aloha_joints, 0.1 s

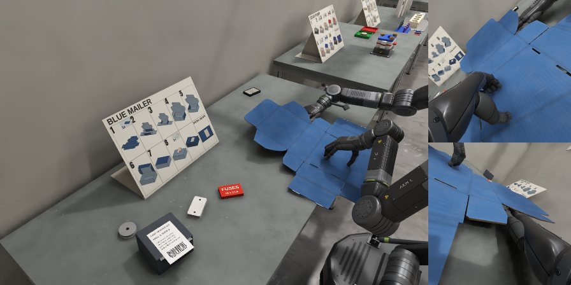R joints 42 26 -29 54 99 -65 -83, 571 -167 745, 14 40 -91, 31 85 42, 29, tips 55 104 74, 26 143 97, 4 153 102, -18 145 97, -40 123 85. L joints 28 20 -65 128 -7 -103 65, 350 30 800, 8 0 -100, -100 -1 -8, 63, tips 16 -9 125, 21 -87 125, 4 -87 125, -12 -88 122, -27 -88 110. Torso joints 270. Base. Camera 197 1049 1550, 48 -64 -60, -79 -61 1
[0.491, 0.342, -1.129, 2.227, -0.130, -1.799, 1.134, 0.66, 0.016, -0.009, 0.125, 0.021, -0.087, 0.125, 0.004, -0.087, 0.125, -0.012, -0.088, 0.122, -0.027, -0.088, 0.110, 0.730, 0.448, -0.502, 0.948, 1.722, -1.134, -1.446, 0.30, 0.055, 0.104, 0.074, 0.026, 0.143, 0.097, 0.004, 0.153, 0.102, -0.018, 0.145, 0.097, -0.040, 0.123, 0.085, 0.270, 0.000, 0.000, 0.000]

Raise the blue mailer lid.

[0.497, 0.326, -1.085, 2.201, -0.046, -1.819, 1.112, 0.68, 0.015, -0.007, 0.125, 0.021, -0.087, 0.125, 0.004, -0.087, 0.126, -0.012, -0.087, 0.122, -0.028, -0.090, 0.110, 0.737, 0.448, -0.511, 0.977, 1.713, -1.139, -1.419, 0.31, 0.056, 0.104, 0.074, 0.027, 0.144, 0.096, 0.004, 0.153, 0.102, -0.018, 0.145, 0.097, -0.040, 0.123, 0.085, 0.270, 0.000, 0.000, 0.000]
